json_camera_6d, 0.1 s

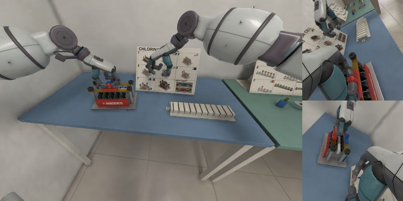R 42 -142 564, 0 76 65, -92 -25 30, 20, tips 25 31 134, 26 87 135, 9 54 93. L -225 -78 550, 0 76 65, -97 15 -18, 5, tips 25 -39 133, 27 -73 135, 9 -55 78. Camera 431, 0 -76 -65
{"right": {"position": [0.042, -0.142, 0.564], "rotation": [-0.396, 0.595, -0.700, -0.918, -0.253, 0.304], "gripper": 0.020, "thumb": [0.025, 0.031, 0.134], "index": [0.026, 0.087, 0.135], "middle": [0.009, 0.054, 0.093]}, "left": {"position": [-0.225, -0.078, 0.550], "rotation": [0.235, 0.633, -0.737, -0.972, 0.153, -0.178], "gripper": 0.005, "thumb": [0.025, -0.039, 0.133], "index": [0.027, -0.073, 0.135], "middle": [0.009, -0.055, 0.078]}}

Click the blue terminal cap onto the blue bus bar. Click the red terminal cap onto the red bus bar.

{"right": {"position": [0.042, -0.142, 0.564], "rotation": [-0.396, 0.595, -0.700, -0.918, -0.253, 0.304], "gripper": 0.020, "thumb": [0.025, 0.031, 0.134], "index": [0.026, 0.086, 0.135], "middle": [0.009, 0.054, 0.093]}, "left": {"position": [-0.225, -0.077, 0.552], "rotation": [0.235, 0.634, -0.737, -0.972, 0.154, -0.177], "gripper": 0.000, "thumb": [0.026, -0.048, 0.130], "index": [0.029, -0.063, 0.130], "middle": [0.009, -0.055, 0.079]}}
